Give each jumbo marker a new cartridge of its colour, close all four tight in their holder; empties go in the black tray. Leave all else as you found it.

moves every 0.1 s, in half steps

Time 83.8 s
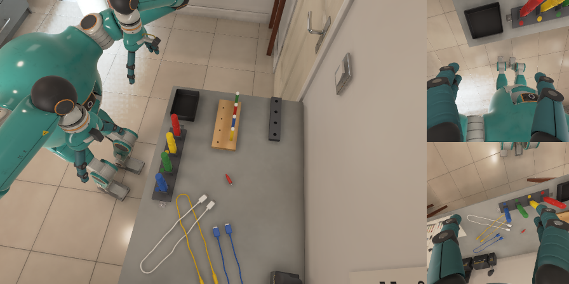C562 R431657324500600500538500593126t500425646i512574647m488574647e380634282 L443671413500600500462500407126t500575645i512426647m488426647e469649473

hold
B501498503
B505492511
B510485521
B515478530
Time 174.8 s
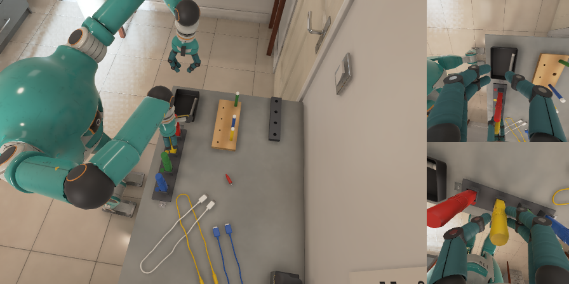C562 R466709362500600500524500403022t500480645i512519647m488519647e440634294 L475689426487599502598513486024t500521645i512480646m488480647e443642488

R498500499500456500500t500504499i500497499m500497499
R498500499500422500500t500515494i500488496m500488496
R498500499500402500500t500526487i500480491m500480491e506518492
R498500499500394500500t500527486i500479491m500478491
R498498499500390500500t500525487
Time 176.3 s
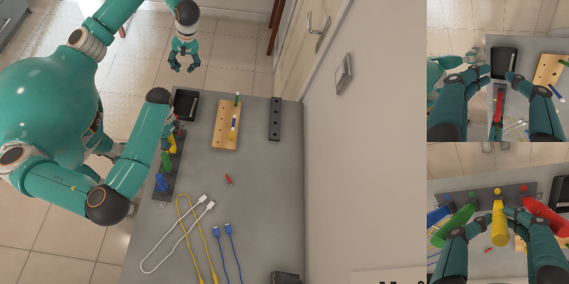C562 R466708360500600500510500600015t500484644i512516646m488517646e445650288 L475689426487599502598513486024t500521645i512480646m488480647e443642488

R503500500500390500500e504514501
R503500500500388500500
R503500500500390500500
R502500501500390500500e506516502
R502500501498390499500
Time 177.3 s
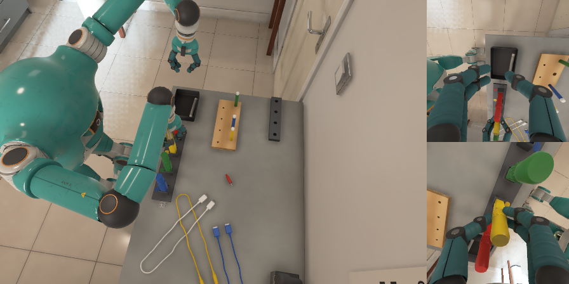C562 R467708361500600500409500459015t500484644i512516646m488517646e448659289 L475689426487599502598513486024t500521645i512480646m488480647e443642488

R497500503500398500500
R499500502500436500500
R500500500500476500500
hold
hold
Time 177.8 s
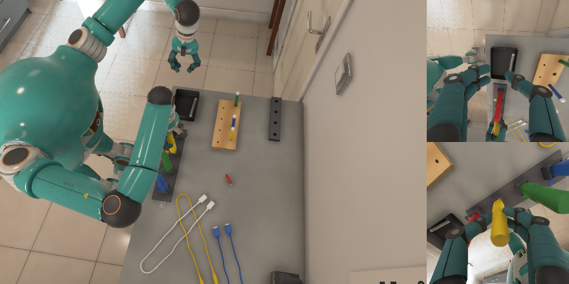C562 R466708361500600500440500420015t500484644i512516646m488517646e449661290 L475689426487599502598513486024t500521645i512480646m488480647e443642488

R500500500500504500500t500516493i500487495m500486494
R500500500500512500500t500505498i500496499m500495499
R501500498500546500500t500499500i500501500m500501500e495486496
R501500498500582500500t500498500i500502500m500502500
R501500498500600500500t500497500i500503500m500503500
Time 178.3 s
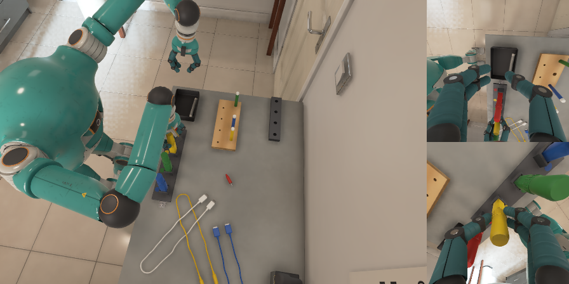C562 R467708361500600500416500445020t500481645i512518646m488519647e448659289 L475689426487599502598513486024t500521645i512480646m488480647e443642488

R501500498500608500500t500497500i500504500m500503500
R500500497500610500500m500503500e496484499
R500500497500610500500t500498500
R498498499500610500500t500498500i500502500
R497500497500612500500t500498500m500501500e494480498
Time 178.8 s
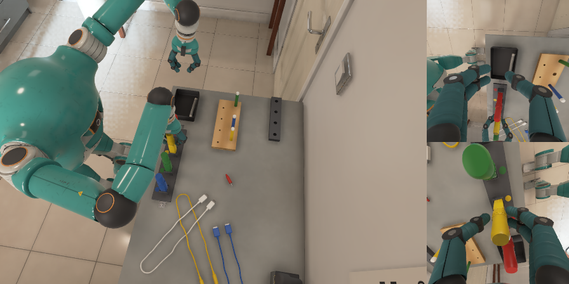C562 R466708361500600500410500543027t500478645i512522646m488522647e447656289 L475689426487599502598513486024t500521645i512480646m488480647e443642488

R498500499500610500500i500502500
R497500500500610500500t500498501
R497502500500610500500e494482501
R498500499500610500500
R497498500500610500500
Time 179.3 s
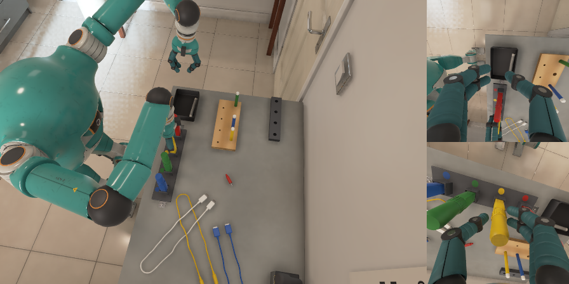C562 R466709360500600500492500600031t500475646i512523646m488523647e445651288 L475689426487599502598513486024t500521645i512480646m488480647e443642488

R497500500500610500500e493478502
R499500502500610500500
R499500502500610500500
R499500502500610500500e495482503
R499500502500612500500
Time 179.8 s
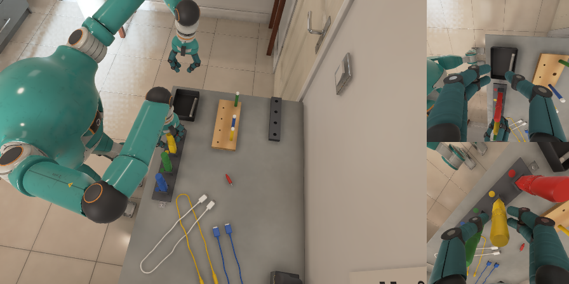C562 R465709361500600499582500557031t500475646i512523646m488523647e444645289 L475689426487599502598513486024t500521645i512480646m488480647e443642488

R500498503501610498500e492476504
R500500503500610500500
R500500503500610500500e492476507
R502500501500610500500
R502498501500610500500e489474507
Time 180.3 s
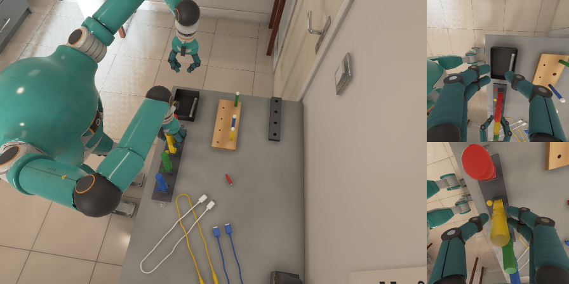C562 R465708361500600500594500467031t500475646i512524646m488523647e442639291 L475689427487599502598513486024t500521645i512480646m488480647e443642488

R502500501500610500500
R502500501501610498500
R502500501501602498500e489476507
R501500498500564500500
R503498500500522500500
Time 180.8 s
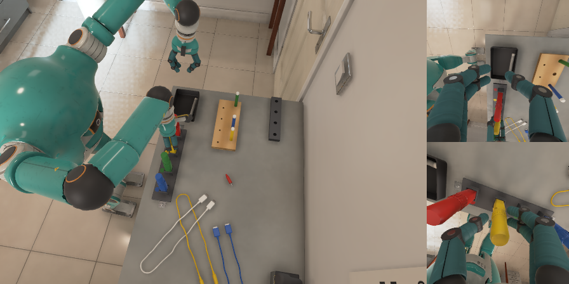C562 R466708361500600500524500403031t500475646i512523646m488523647e440633293 L475689426487599502598513486024t500521645i512480646m488480647e443642488

R500500500500504500500
R500500500
hold
Rt500505500i500497500m500496500
Rt500506500i500496500m500495500
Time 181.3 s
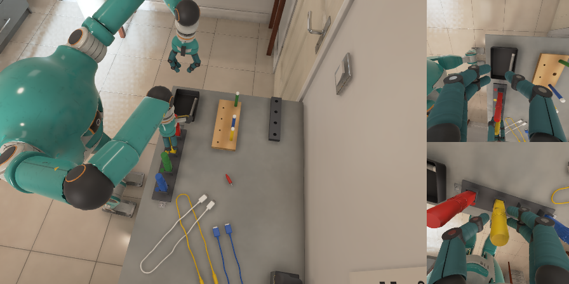C562 R466708361500600500522500402027t500477646i512522646m488521647e440633293 L475689426487599502598513486024t500521645i512480646m488480647e443642488

R499500502500496500500t500506500i500496500m500495500
R499500502500494500500t500505500i500496500m500495500
R500500500500486500500t500501500i500496501m500499500
R500500500500456500500i500496501
R498500499500422500500t500508497i500497499m500494498
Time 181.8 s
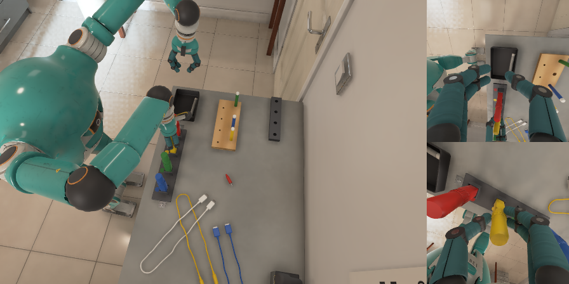C562 R466708362500600500545500411020t500481646i512518647m488519647e440635293 L475689426487599502598513486024t500521645i512480646m488480647e443642488

R498500499500402500500t500519492i500489495m500485495e508520493
R498500499500394500500t500527486i500482491m500479491
R498498499500392500500t500523489i500484493m500481493
R498498499500390500500t500521490e508520493
R498500499500390500500m500482493
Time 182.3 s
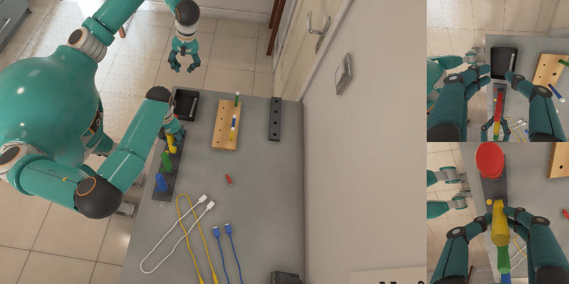C562 R465708361500600500600500491016t500484645i512517646m488517647e442641291 L475689426487599502598513486024t500521645i512480646m488480647e443642488

R498500499500388500500t500520491i500485494
R498500499500388500500e507522495
R501500498500390500500
R501500498500390500500e506516499
R501500498500390500500
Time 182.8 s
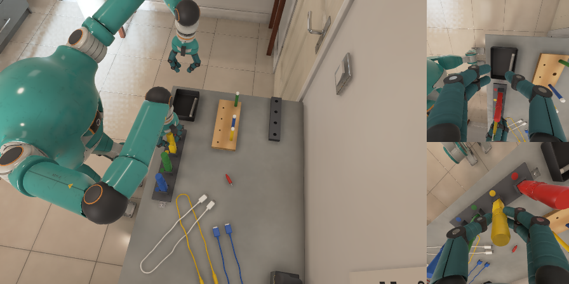C562 R465708361500600500558500582016t500484645i512517646m488517646e444646289 L475689426487599502598513486024t500521645i512480646m488480647e443642488

R501500498500390500500
R501500498499390502500t500519491i500486494m500483493e506516499
R501500498500390500500
R502500501500390500500
R502500501500390500500t500520491e506516502
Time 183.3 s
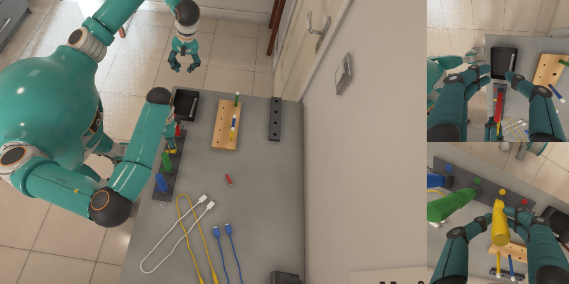C562 R466708360500600500469500595016t500484645i512517646m488517646e446652288 L475689426487599502598513486024t500521645i512480646m488480647e443642488

R502500501500388500500
R502500501500390500500
R502500501500390500500e504514501
R502500501500388500500
R500500500500388500500
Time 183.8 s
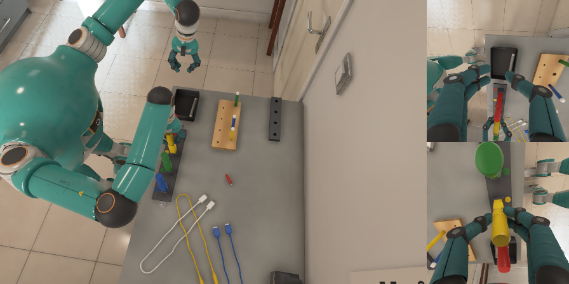C562 R466708361500600500402500520016t500484645i512517646m488517646e447656289 L475689426487599502598513486024t500521645i512480646m488480647e443642488

R502500501500390500500e503512500
R502500501500390500500
R500500503500390500500
R500498503501398498500
R499490502501436498500
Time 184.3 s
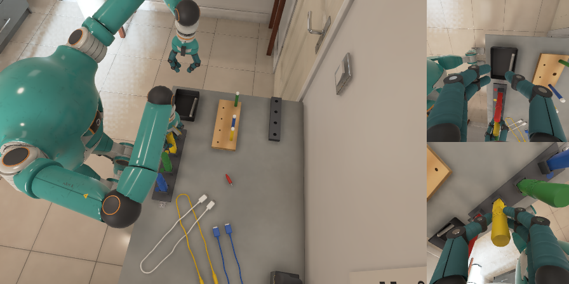C562 R467708361500600500431500427016t500484645i512517646m488517646e448661289 L475689426487599502598513486024t500521645i512480646m488480647e443642488

R499480502500476500500
R500476500e497482503
R500478500e497482503
R500486500e497486500
R500494500e499492502
